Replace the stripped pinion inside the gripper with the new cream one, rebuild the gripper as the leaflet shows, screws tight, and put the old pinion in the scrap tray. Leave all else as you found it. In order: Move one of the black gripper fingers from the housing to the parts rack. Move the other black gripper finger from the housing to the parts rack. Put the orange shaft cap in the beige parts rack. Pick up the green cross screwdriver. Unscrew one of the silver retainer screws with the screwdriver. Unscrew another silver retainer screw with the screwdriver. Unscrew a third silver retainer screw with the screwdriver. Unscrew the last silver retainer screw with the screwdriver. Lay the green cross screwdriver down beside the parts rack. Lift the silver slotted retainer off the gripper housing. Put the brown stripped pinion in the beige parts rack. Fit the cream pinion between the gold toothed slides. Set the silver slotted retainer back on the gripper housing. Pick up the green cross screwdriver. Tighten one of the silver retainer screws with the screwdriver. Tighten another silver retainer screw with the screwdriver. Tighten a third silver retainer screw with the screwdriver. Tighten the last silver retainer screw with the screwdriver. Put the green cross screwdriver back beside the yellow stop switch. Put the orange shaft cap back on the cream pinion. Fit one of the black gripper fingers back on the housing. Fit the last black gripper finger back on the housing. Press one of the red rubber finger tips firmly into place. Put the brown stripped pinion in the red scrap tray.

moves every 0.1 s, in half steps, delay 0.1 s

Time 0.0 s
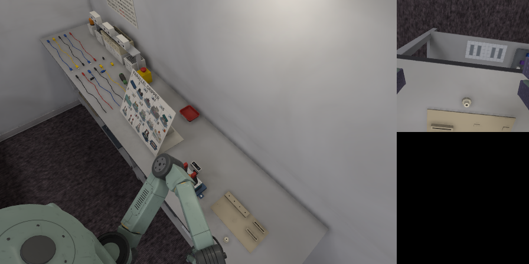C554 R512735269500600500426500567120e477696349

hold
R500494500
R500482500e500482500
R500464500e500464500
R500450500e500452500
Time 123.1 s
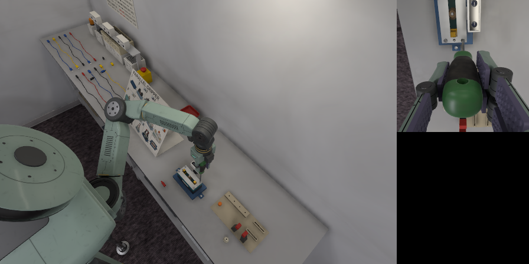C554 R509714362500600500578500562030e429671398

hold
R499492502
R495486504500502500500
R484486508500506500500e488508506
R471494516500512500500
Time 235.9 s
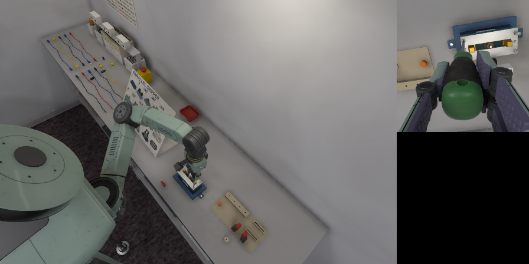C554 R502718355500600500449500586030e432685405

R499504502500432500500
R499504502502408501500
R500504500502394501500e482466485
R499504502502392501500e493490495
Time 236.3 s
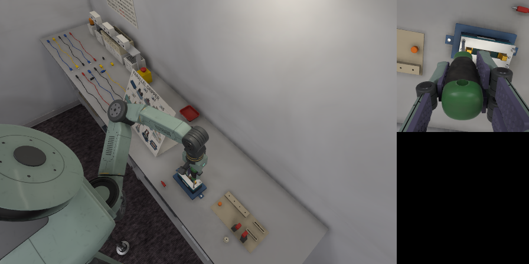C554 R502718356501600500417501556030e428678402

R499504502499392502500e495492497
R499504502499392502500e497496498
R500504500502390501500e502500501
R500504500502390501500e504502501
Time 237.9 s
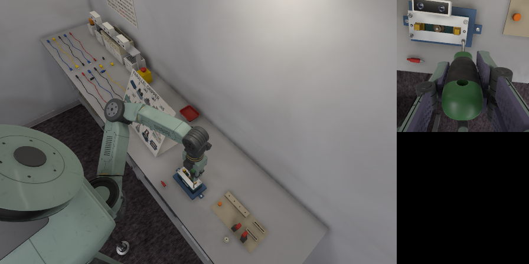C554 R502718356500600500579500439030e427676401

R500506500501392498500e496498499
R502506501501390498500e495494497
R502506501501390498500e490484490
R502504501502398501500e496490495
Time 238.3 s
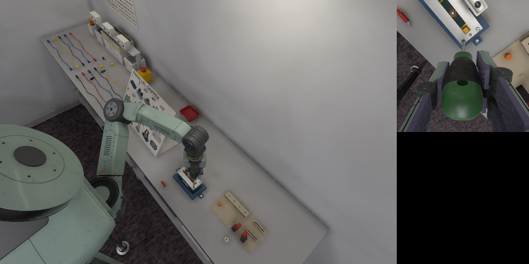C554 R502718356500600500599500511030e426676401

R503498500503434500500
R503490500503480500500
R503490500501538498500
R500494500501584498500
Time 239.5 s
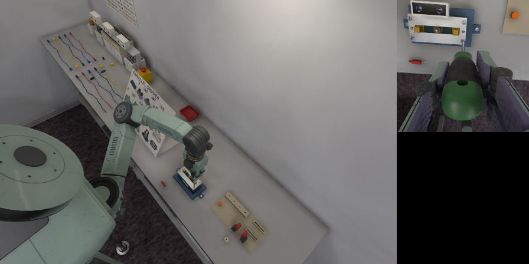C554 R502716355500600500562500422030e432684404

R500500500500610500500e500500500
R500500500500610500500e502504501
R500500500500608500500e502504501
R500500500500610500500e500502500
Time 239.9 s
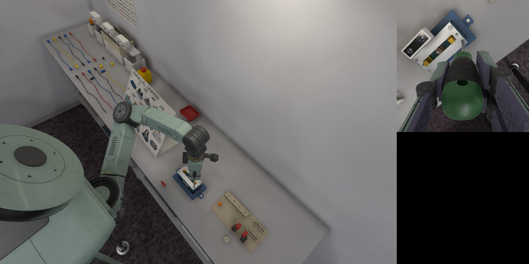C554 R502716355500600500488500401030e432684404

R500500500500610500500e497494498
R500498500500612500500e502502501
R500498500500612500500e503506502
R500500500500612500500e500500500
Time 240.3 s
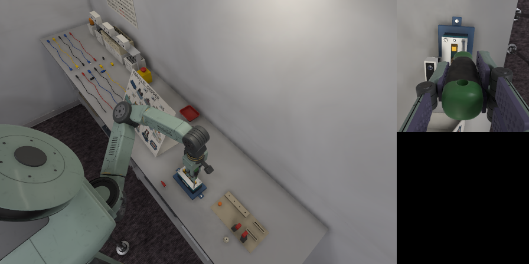C554 R502716355500600500421500438030e432684404

R500500500500610500500e497492498
R500500500500612500500e498496499
R500500500500612500500e500500500
R500500500500610500500e503502500
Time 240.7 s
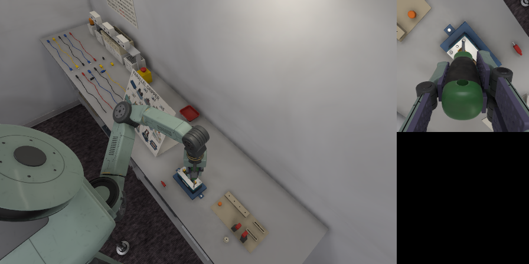C554 R502716355500600500401500514030e432684404

R500500500500610500500e503502500
R500500500502600501500e500498500
R500506500502564501500e500500500
R498512499500526500500
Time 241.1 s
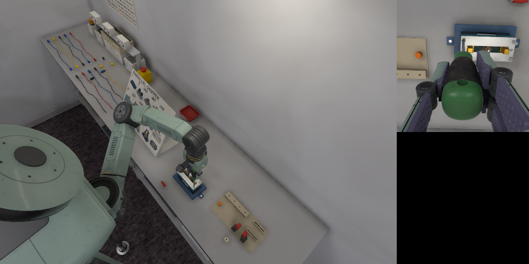C554 R502716355500600500439500579030e432685404

R500512500
hold
hold
R499504502500484500500
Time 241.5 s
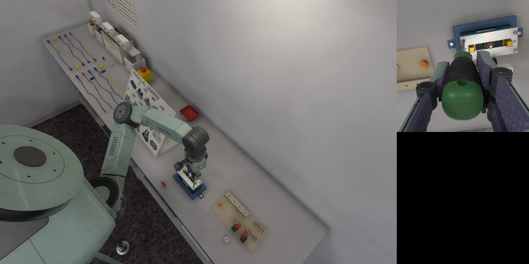C554 R502717355500600500449500586030e432685405

R499504502500464500500
R499504502500432500500
R499504502502406501500e469446478
R500504500502392501500e476456483
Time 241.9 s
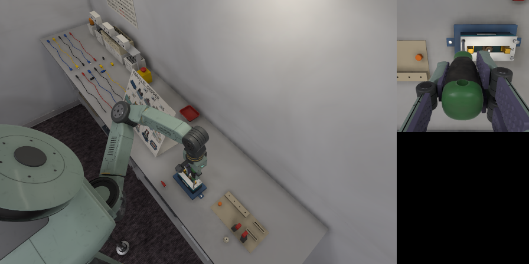C554 R502717356501600500430501571030e430682404

R500504500502392501500e490478490
R499504502499392502500e497494498
R499504502499390502500e500506503
R498504499500392500500e504508505
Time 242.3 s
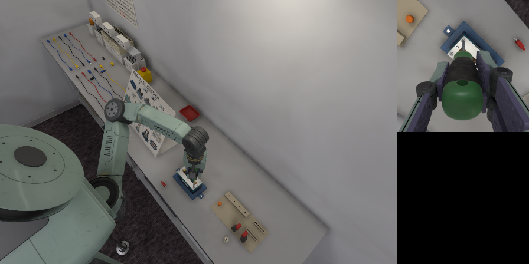C554 R502717356500600500400500503030e426676401

R498504499500392500500e500496497
R500504500500390500500e498496499
R500504500499388502500e502504501
R500504500499392502500e502504501
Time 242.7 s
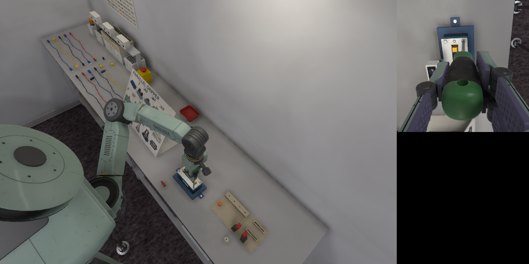C554 R502717356500600501427501432030e426676401

R500504500500392500500e499502502
R500506500500392500500e502508504
R500506500500392500500e497500500
R500506500500392500500e496496499
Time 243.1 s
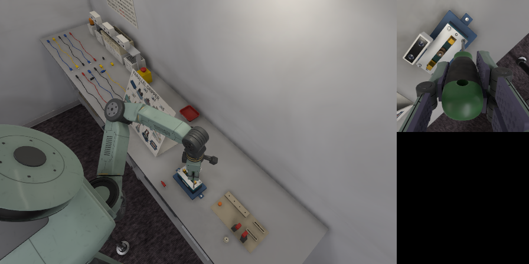C554 R502717356500600500495500400030e427676401

R500506500500390500500e500504503
R502506501500390500500e504510505
R502506501500392500500e496498499
R500506500501392498500e494496498
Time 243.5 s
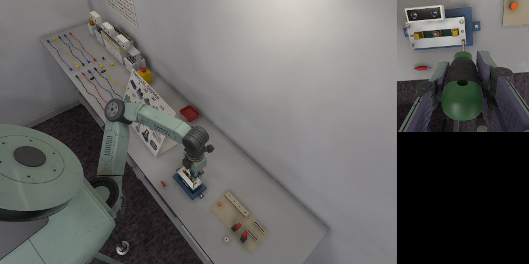C554 R502717356500600500565500424030e427677401

R500506500501390498500e497502500
R502506501501388498500e502504501
R502506501500388500500e500502500
R502506501501392498500e490480490
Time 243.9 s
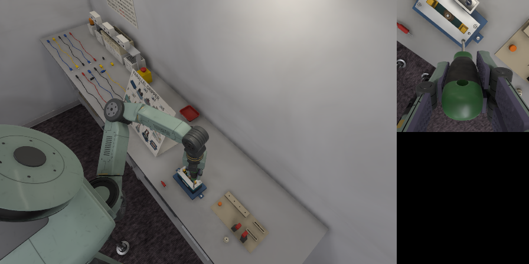C554 R502717355500600500600500492030e426676401

R502504501503396500500e490484493
R502498501502434501500
R504490501502480501500e509504501
R503490500501538498500
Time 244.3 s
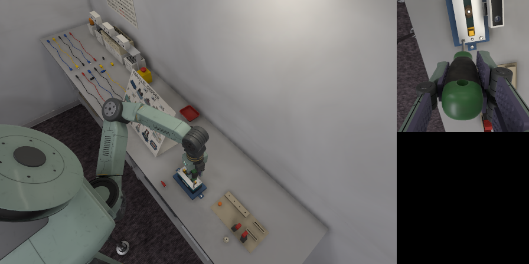C554 R502717355500600500584500554030e425674400

R501494498501584498500
R500500500500604500500e526542518
R500500500502608501500
R500500500500612500500e517526510
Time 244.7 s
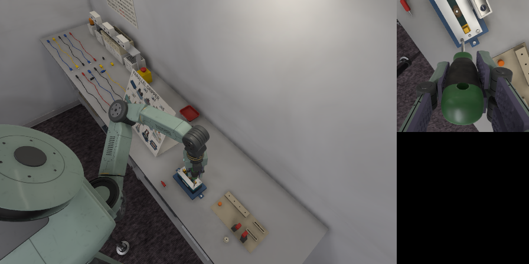C554 R502716355500600500600500510030e430680403

R500500500500612500500e505510503
R500500500500610500500e503506502
R500500500500610500500e502504501
R500500500500610500500e498498499
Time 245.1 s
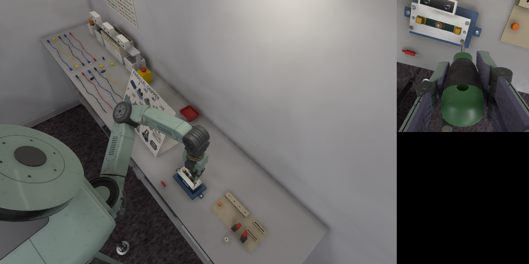C554 R502716355500600500577500436030e432684404

R500500500500610500500e498498499
R500498500500608500500e500498500
R500500500500610500500e497494498
R500500500500612500500e502504501
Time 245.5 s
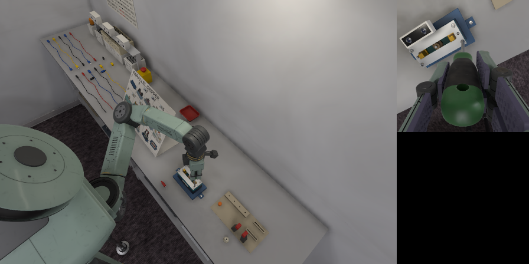C554 R502716355500600500509500400030e432684404

R500500500500610500500e503506502
R500500500500608500500e500498500
R500500500500610500500e495492497
R498498499500610500500e500496497
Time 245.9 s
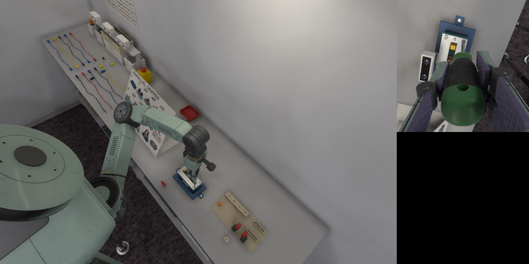C554 R502716355500600500434500425030e432684404

R500498500500608500500e500500500
R500500500500610500500e502502501
R500500500500612500500e502504501
R500500500500610500500e502502501
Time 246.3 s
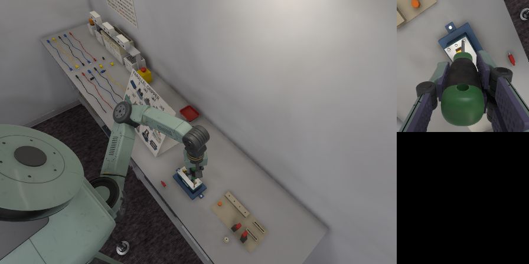C554 R502716355500600500400500494030e432684404

R500500500500610500500e497494498
R500500500500610500500e503502500
R500500500500602500500e502504501
R500506500500564500500
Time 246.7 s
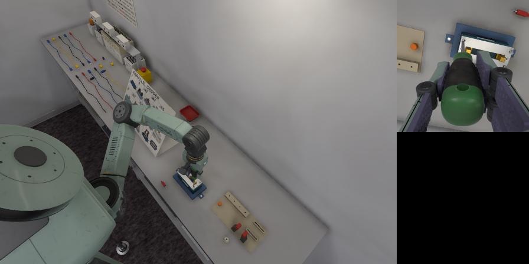C554 R502716355500600500426500567030e432685404

R500512500500524500500
R500512500500506500500
R500504500
hold
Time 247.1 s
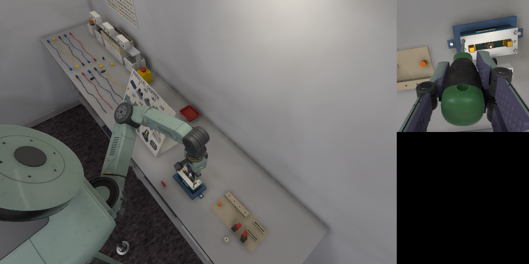C554 R502718355500600500449500586030e433686405

hold
R500494500
R500486500
R500480500
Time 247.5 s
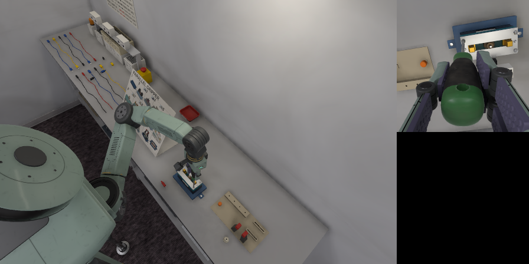C554 R502717355500600500449500586030e433686405

R500482500
R500490500
hold
hold
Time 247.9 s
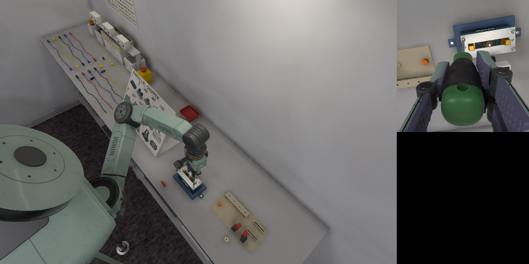C554 R502714355500600500449500586030e433685404

R502508501e496496499
R503518502
R503520502
R502514501
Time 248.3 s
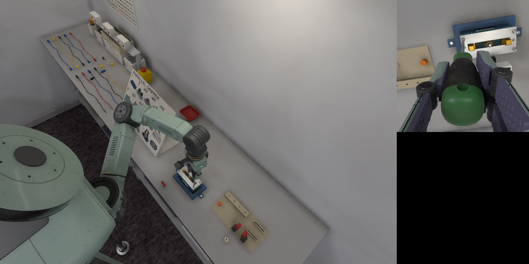C554 R503717356500600500449500586030e433685404

R500512500
R500512500
R500508500
hold
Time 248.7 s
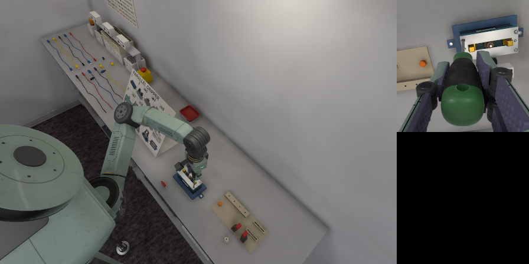C554 R503719356500600500449500586030e433686405

R500506500500500500500
hold
R500506500500498500500
R497506500500484500500
R496506499500466500500
R496506499500436500500
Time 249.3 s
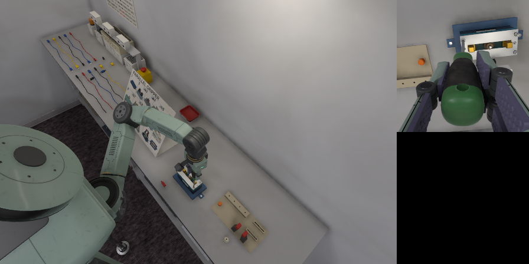C554 R502719356501600500442500582030e432685405

R498506499499408502500
R498506499499396502500e480462483
R498506499499394502500e486474488
R498506499499394502500e495492497
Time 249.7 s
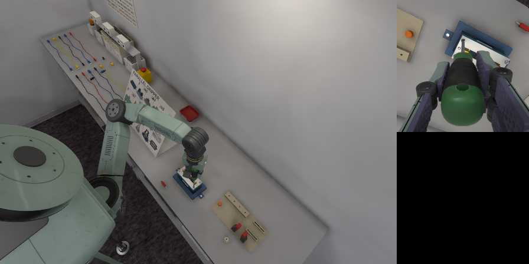C554 R502719356501600501405500532030e427678402

R500506500497390500500e502504501
R500506500497390500500e500506503
R501506498498390499500e500506503
R501506498498392499500e504510505
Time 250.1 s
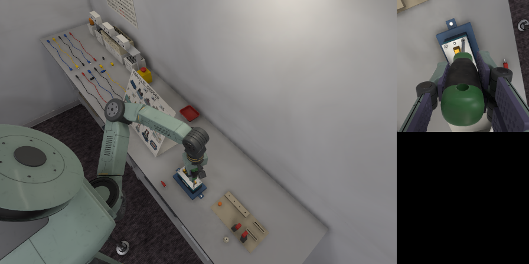C554 R502718356500600501410500456030e427676401

R501506498498392499500e499502502
R500506500498390499500e494500501
R500506500500392497500e498508503
R500506500500390497500e501512506
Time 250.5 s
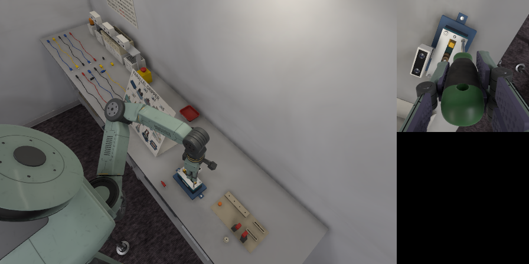C554 R502718356499600501466500406030e427676401

R503506500500390497500e498500499
R503506500501392498500e497500500
R502506501501394498500e499504502
R502506501501394498500e498504503
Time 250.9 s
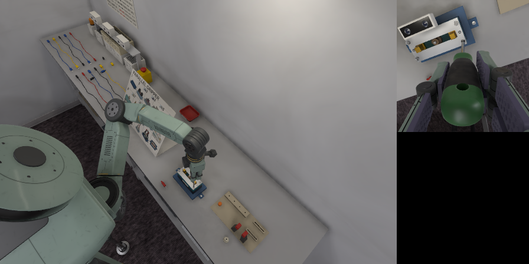C554 R502718355499600500541501409030e427676401

R502506501501390498500e497502500
R502506501501392498500e497500500
R502506501501390498500e496498499
R500506503501392498500e496498499
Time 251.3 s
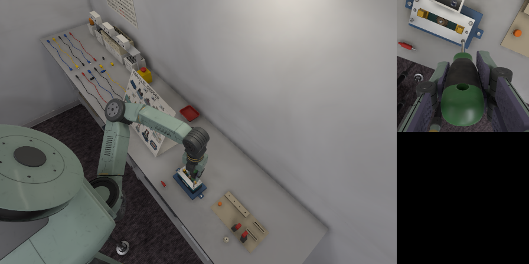C554 R502718355499600500593500463030e427677401

R500506503503390500500e497500500
R502508501503390500500e493490495
R502506501503398500500e484470484
R502500501503434500500
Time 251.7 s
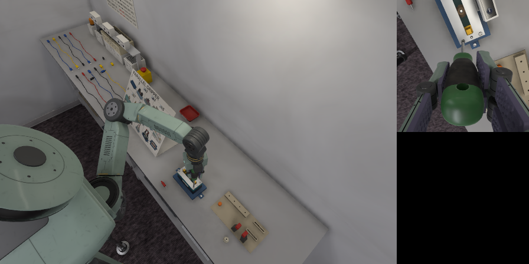C554 R502718355500600500593500538030e426676401

R503492502503480500500
R503490502500538500500
R502492501501584498500
R500500500500604500500
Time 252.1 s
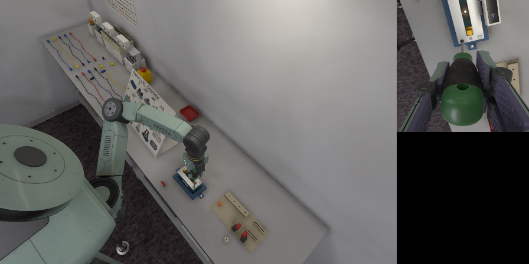C554 R503717356500600500593500538030e426673400

R500502500500610500500
R500500500500610500500
R500500500500610500500e514522508
R500500500502608501500e501496498
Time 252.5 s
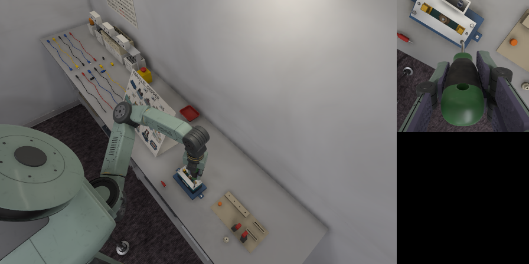C554 R502717356500600500592500460030e432685404

R500500500502610501500e498494499
R500500500500610500500e500500500
R500500500499610502500e500500500
R498500499499610502500e500500500
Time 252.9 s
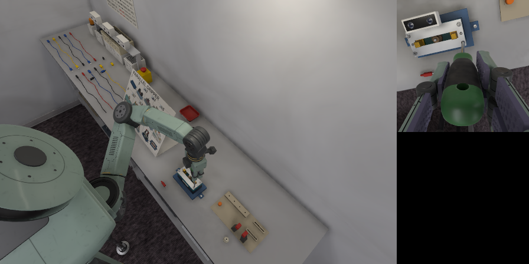C554 R503717356500600500537500407030e432684404

R500498500500610500500e500500500
R500500500500610500500e496496499
R500500500500610500500e502504501
R500500500500610500500e503506502
